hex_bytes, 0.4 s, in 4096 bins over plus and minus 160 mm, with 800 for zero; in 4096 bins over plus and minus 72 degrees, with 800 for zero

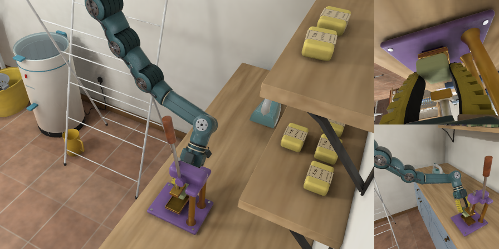R 10 1035 814, -31 77 -56, 88 0 -48, 43. Camera 1110, 2 67 74, 100 -2 0

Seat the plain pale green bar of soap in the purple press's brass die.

7747FC986800800800A0C
